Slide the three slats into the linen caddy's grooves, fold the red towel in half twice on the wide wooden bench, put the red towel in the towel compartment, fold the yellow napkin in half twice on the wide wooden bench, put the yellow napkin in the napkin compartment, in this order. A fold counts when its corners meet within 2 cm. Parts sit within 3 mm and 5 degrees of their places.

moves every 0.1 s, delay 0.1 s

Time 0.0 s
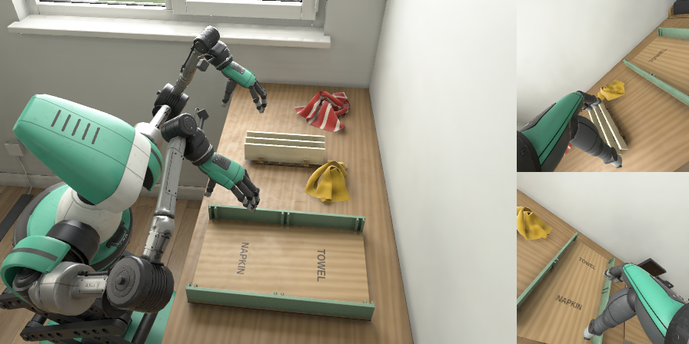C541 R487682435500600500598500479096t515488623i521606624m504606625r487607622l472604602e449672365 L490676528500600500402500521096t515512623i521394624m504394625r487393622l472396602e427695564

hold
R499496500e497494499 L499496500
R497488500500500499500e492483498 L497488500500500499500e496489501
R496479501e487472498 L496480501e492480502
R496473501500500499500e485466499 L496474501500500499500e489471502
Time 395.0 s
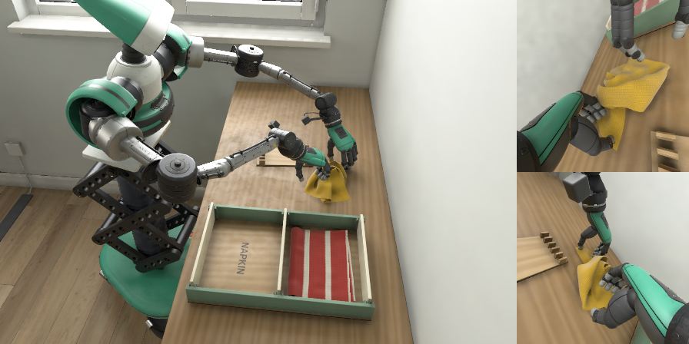C541 R544727506505600502592495539044t515517624i521577625m504576625r487578622l472579609e454673441 L571740537501600500442501581040t515481624i521425625m504426625r487425622l473423609e492679608

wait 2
L499503501499500500500
L499503502497500498500
R500500501 L498503502496500497500m499499501
L498502503496500497500e497501512
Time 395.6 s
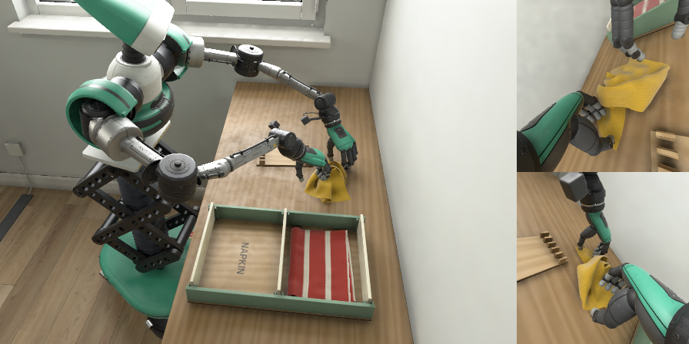C541 R544727506505600502592495539044t515517624i521577625m504576625r487578622l472579609e454673441 L571740537503600497442505581040t515481624i521425625m504426625r487425622l473423609e491680611

L499502502496500498500
Lm500501500
hold
hold
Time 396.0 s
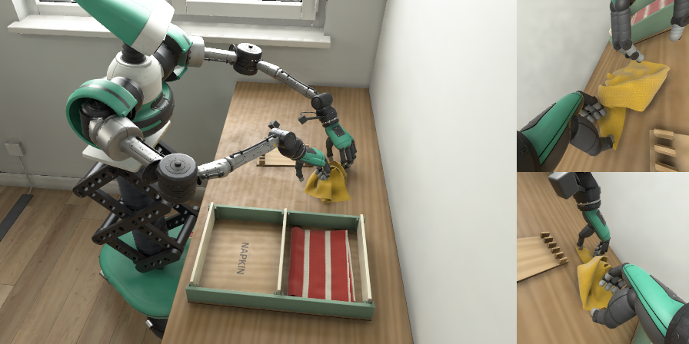C541 R544727506505600502592495539044t515517624i521577625m504576625r487578622l472579609e454673441 L571740538505600493442509581039t515480624i521425625m503426626r487425622l473423609e491680613

Lt500499500i500502500m501502499r500502500l500502500
L499504501t500495500i500503500m501503499r500506500l500506500
L499504501499500499500t502481496i500510498m501506498l500506500
Lt503468490i500516496m500509498r500505500l500505500
L500503501t504463485i500520494m500512497r500504500l500504500
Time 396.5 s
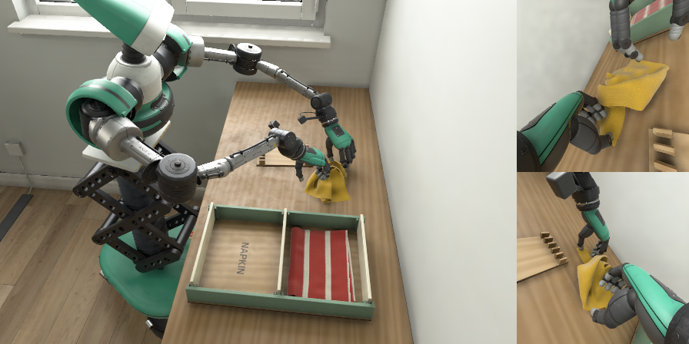C541 R544727506505600502592495539044t515517624i521577625m504576625r487578622l472579609e454673441 L570741538506599492442510581015t516464621i521435624m504432624r487431622l473429609e491681614

Lt503474488i499516495m500511497r500505500l500505500
L499500501499500499500t501489495i499510497m500508498r500506500l500507500
L498500501t501493498i499509498m500505500r500506500l500507500
Lt501495499i500508498r500505500
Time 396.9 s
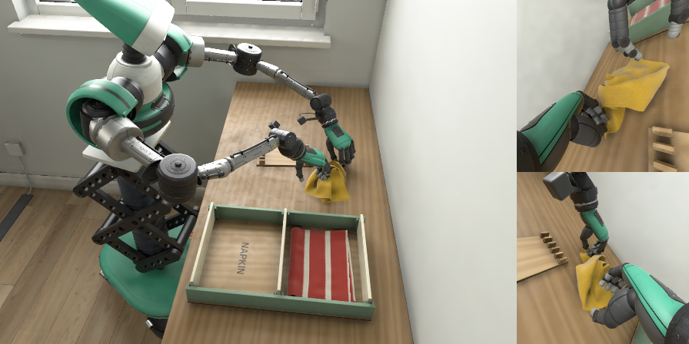C541 R544727506505600502592495539044t515517624i521577625m504576625r487578622l472579609e454673441 L570741538507599491442512581000t517449616i520442622m504441622r487437622l473436609e490681615

Lt500496499i500508498m500504500r500505500l500504500
L500501501499500500500t500497500i500507499m500504500r500505500l500504500
Lt500496499
L499501502t500494498i500507498m500504499r500503500l500503500
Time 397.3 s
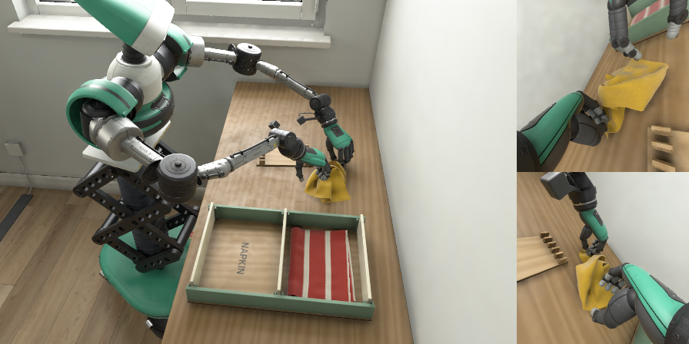C541 R544727506505600502592495539044t515517624i521577625m504576625r487578622l472579609e454673441 L570741538507599490442512581000t517451618i520444623m504444623r487443622l473441609e490681615

L498501502499500499500t501490496i500509497m500505499r500503500l500503500
R500500500 Li500510497
Lt501486493i500512495m500506498l500502500
Lt502479487i499517492m501507497r500502500l500502500
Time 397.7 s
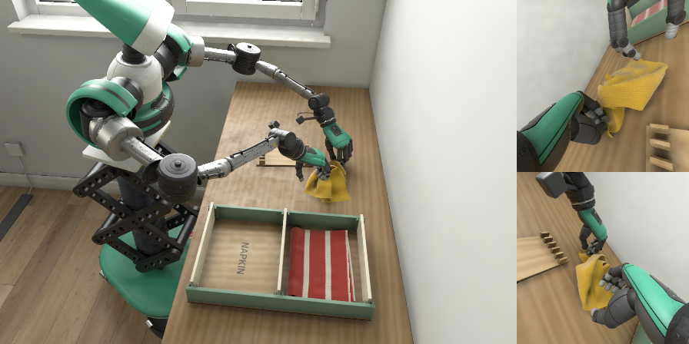C541 R544727506505600502592495539044t515517624i521577625m504576625r487578622l472579609e454673441 L570741539508599489442514580000t518450619i521445624m504448622r487446622l472444609e489681617

L499501501t503477486i499518492m501507497r500502500l500502500
Lt503477486l500502500
hold
Lt504477486i503519492m500504499r500501500l500501500
Lt504476485l500501500
L500501501500500500500m500505498r500502500
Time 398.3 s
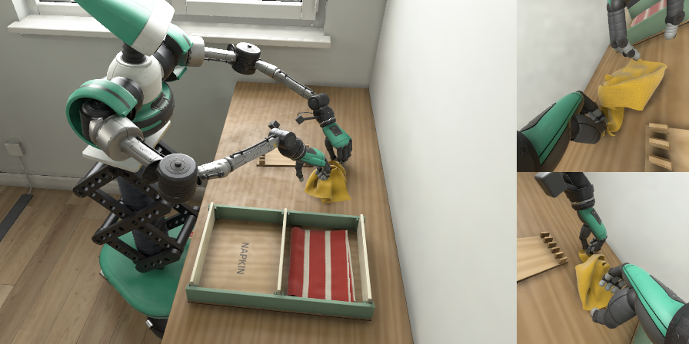C541 R544727506505600502592495539044t515517624i521577625m504576625r487578622l472579609e454673441 L570741539508599489442514580000t516449619i517445624m504452622r487448622l472447609e489681617

L500500501i503520491l500502500
L500498501t505475484
L499492500499499499500
L498487499r500501500
L498483499499499499500i502521491
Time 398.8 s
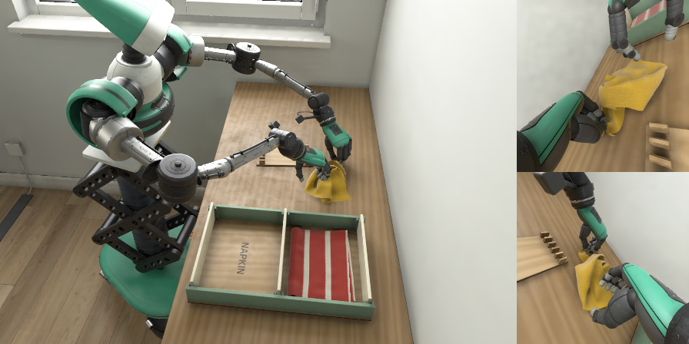C541 R544727506504600502592495539044t515517624i521577625m504576625r487578622l472579609e454673441 L569739539509599488442515580000t516449620i518445624m504454621r487450622l472448609e489680619

L498483501499498500500m500502499
L499482500499498500500
L498482499499499499500t503474483l500501500
L498483499499499499500t503473483m500501500r500501500
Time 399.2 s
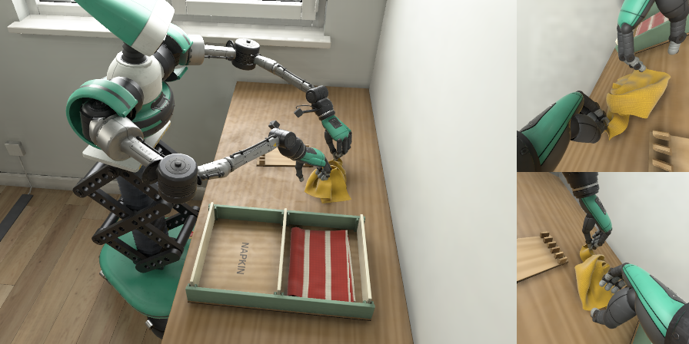C541 R544727506504600502592495539044t515517624i521577625m504576625r487578622l472579609e454673441 L569731539510599487440517578000t517450620i520446625m504456620r487451622l472449609e489678621

L498485500
L498489500499499500500e500493504
L499493500i499522490m501501500
hold
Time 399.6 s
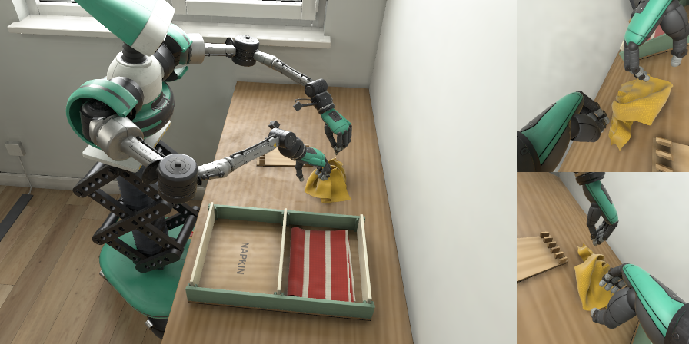C541 R544727506504600502592495539044t515517624i521577625m504576625r487578622l472579609e454673441 L568726539511598486439518577000t516447619i520445625m504456620r487452622l472449609e489675623

hold
Lm500502499r500498500l500498500
hold
Lt503477485r500498500l500498500
Lt502486492i498514493m500497501r500496500l500496500
L500501500501501500500t500502500i499505497m499492503r500495500l500495500
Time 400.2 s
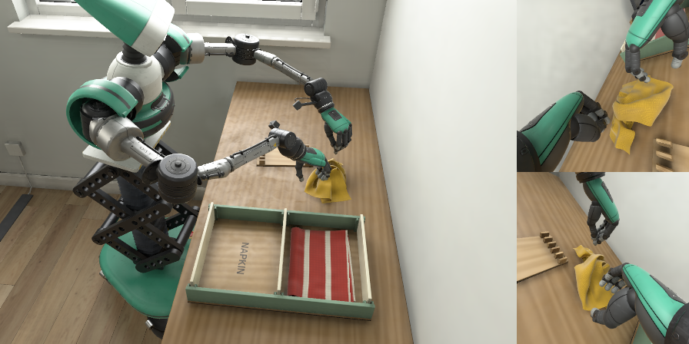C541 R544727506504600502592495539044t515517624i521577625m504576625r487578622l472579609e454673441 L568726539511598486439518577000t517447619i522446625m505456621r487449622l472447609e489675623

L500502500502503501500t499520505i499493500m499487504r500489500l500490500
L499503499502505501500t498516505i499498500m499489504r500495500l500496500
L499504499502505501500t498519505i500493501m500487503r500492500l500493500
L500504499502504501500t499507501i499497500m500494501r500498500l500498500
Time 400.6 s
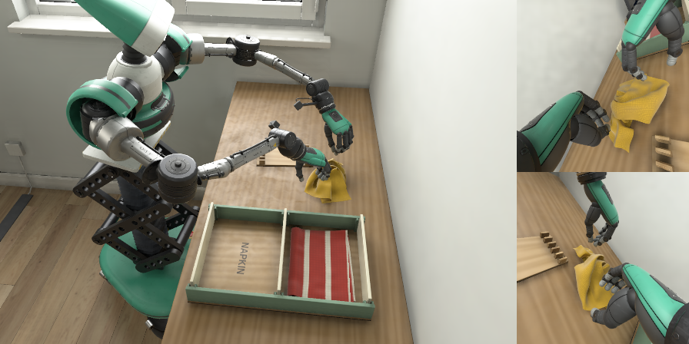C541 R544727506504600502592495539044t515517624i521577625m504576625r487578622l472579609e454673441 L568727539509599488444515581006t515463624i522442625m504443625r487441622l472439609e489676621

L500504499502504501500t500509500i499492500m500491500r500493500l500492500
L499504498502505501500t500511500i499489500m500489500r500490500l500491500
L499506498502505502500t500515500i500485500m500485500r500487500l500488500
L500508499502504502500r500489500l500489500
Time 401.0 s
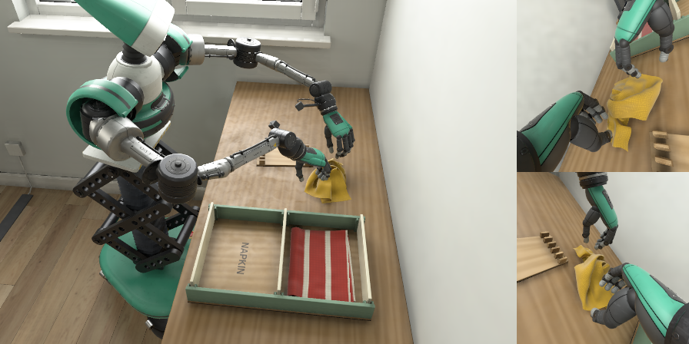C541 R544727506504600502592495539044t515517624i521577625m504576625r487578622l472579609e454673441 L568729538506599490449511585031t515476624i521430625m504430625r487430622l472429609e490677618

L500511500502502501500
L500513500502501501500
L500514500502500501500
L500514500
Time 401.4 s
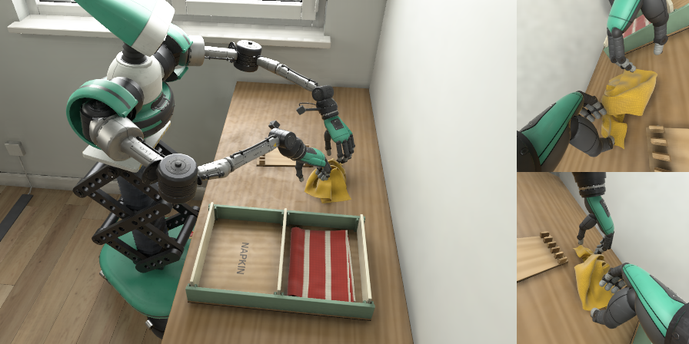C541 R544727506504600502592495539044t515517624i521577625m504576625r487578622l472579609e454673441 L568735538504600493451508587044t515482624i521424625m504424625r487423622l472422609e491679615

L500515500502500500500
L500514500502500501500
L500510499
L500506499
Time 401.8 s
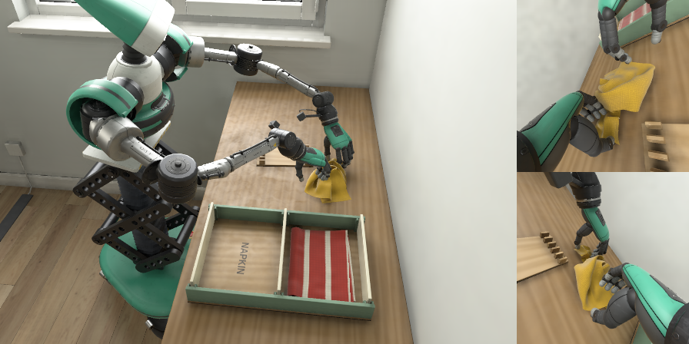C541 R544727506505600502592495539044t515517624i521577625m504576625r487578622l472579609e454673441 L568740538503600495450506587044t515483624i521424625m504423625r487423622l472422609e491681613

L500504500
hold
hold
L500504500501500500500t500497500i500502500m500502500r500503500l500502500
Lt501493500i500503500m500501500r500505500l500505500
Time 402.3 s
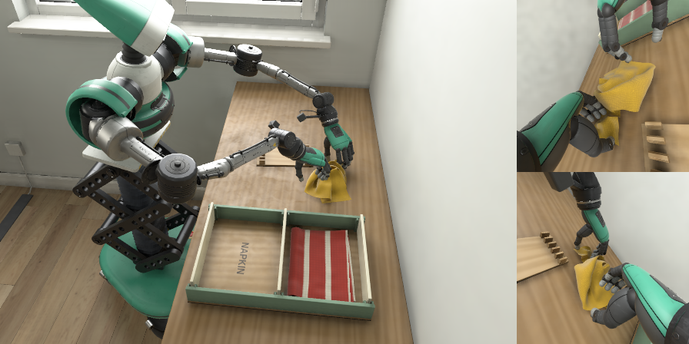C541 R544727506505600502592495539044t515517624i521577625m504576625r487578622l472579609e454673441 L568740538503600496450505587044t515483624i521424625m504424625r487424622l472422609e491681612

L500503500501500501500t502477496i500510499m500505499
L500502500501500501500t504463489i499518496m500509498r500503500
L499502500501500501500t504462484i499522494m500512497r500504500l500503500
Lt503474488i499518495m500512498r500506500l500506500
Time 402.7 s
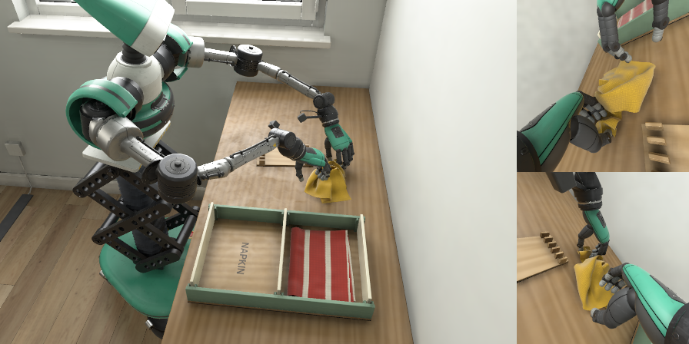C541 R544727506504600502592495539044t515517624i521577625m504576625r487578622l472579609e454673441 L568741538502600497450503587001t517452616i520438622m504433623r487429622l472427609e491681611

L499500500501500500500t501490496i500511497r500508500l500508500
L500500501502500501500t501495499i500510498
Lt500496500i500510498m500504500r500506500l500506500
Lt500501502i500508499r500504500l500504500
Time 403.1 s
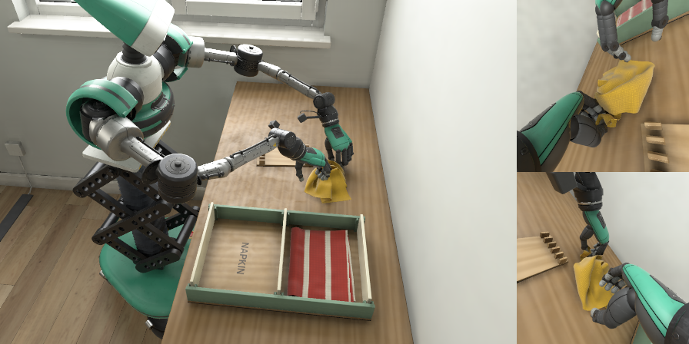C541 R544727506505600502592495539044t515517624i521577625m504576625r487578622l472579609e454673441 L568741538501600499450501587000t517450617i520438624m504438623r487436622l472434610e492680610

L499501500501500500500t499505503i500505499m500502501r500504500l500504500
L499501501i500505499r500503500l500503500
Lt499506503i500503500r500503500l500503500
L500501501t499506503i500501501m500500501
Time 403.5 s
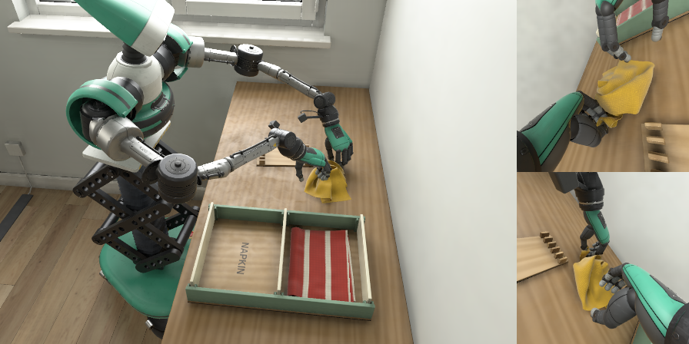C541 R544727506505600502592495539044t515517624i521577625m504576625r487578622l472579609e454673441 L568740538501600500450501587000t516456620i520441624m504440624r487441622l472439610e492680611

Lt499503502i500501500
L500501501t500498500i500503499m500501500r500502500l500502500
L500500501t500495499i500504499m500502499
Lt501490497i500506499m500504499
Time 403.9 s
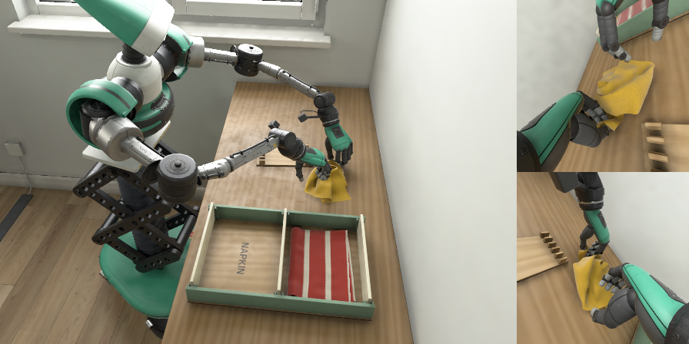C541 R544727506504600502592495539044t515517624i521577625m504576625r487578622l472579609e454673441 L568740538501600500450501587001t516458622i521443624m504441624r487444622l472442610e492680610

Lt501492497r500501500l500501500
Lt501490496i500507498m500504499r500502500l500502500
L500499500t502486494i500510497m501505499
Lt502482491i499512495m501505498
L500499500t504471484i499518492m501508497r500501500l500501500
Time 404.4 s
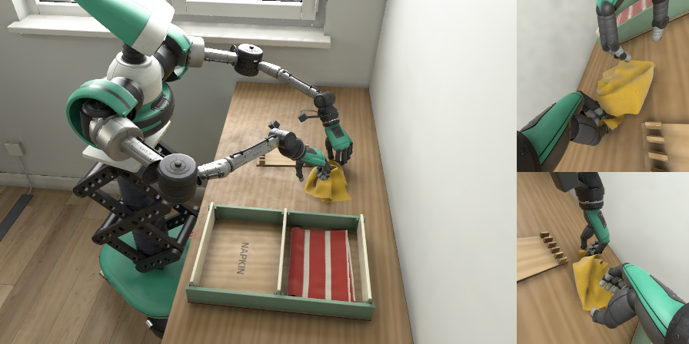C541 R544727506504600502592495539044t515517624i521577625m504576625r487578622l472579609e454673441 L568740538501600500450500587000t516456622i521443625m504445624r487446622l472444610e492680611

Lt504470482i498520491m500508496r500501500l500501500
Lt504470482
Lm500508496r500502500l500502500
Lt503472483i491517492
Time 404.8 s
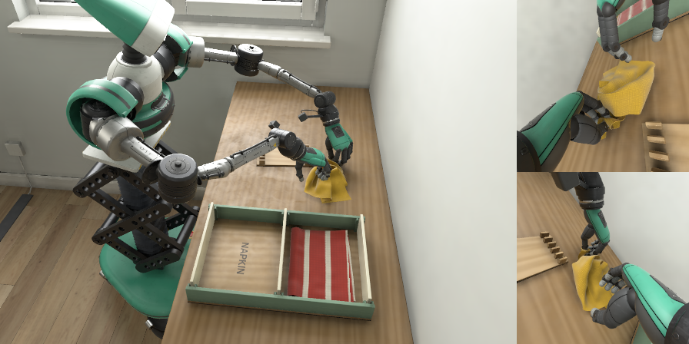C541 R544727506505600502592495539044t515517624i521577625m504576625r487578622l472579609e454673441 L568740538501600500450501587000t517452620i529446624m504446623r487447622l472445610e492680611

Lm501508497
Lt503472483r500501500
Lm501509496l500501500
L500499500t503472483r500501500
L500497500
L499494500499499499500e500495504
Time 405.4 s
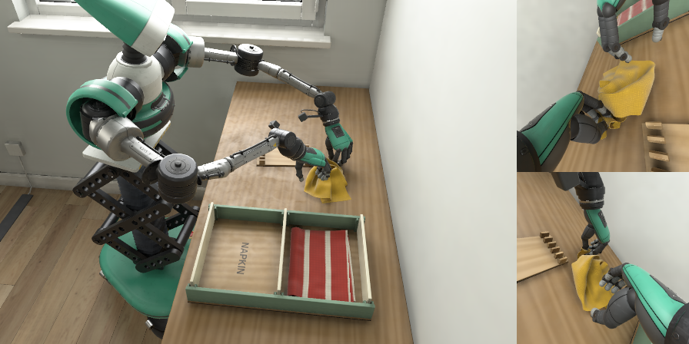C541 R544727506504600502592495539044t515517624i521577625m504576625r487578622l472579609e454673441 L568739538501600500450500587000t517451621i529446624m505446624r487449622l472447610e492679611

L499490500498499499500m500510496
L498486501497499499500i490518492
L498484502497498498500t503472482
L499483502496498498500r500501500l500501500
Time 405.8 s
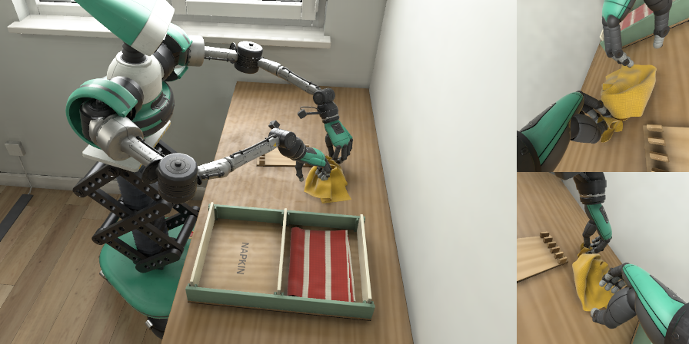C541 R544727506504600502592495539044t515517624i521577625m504576625r487578622l472579609e454673441 L567734538503600496448505585000t515450620i525445625m504446625r487449622l472447610e491677615

L498483501496498498500i494521490
L498483500497498498500
L498483500497498498500
L498484500497499498500
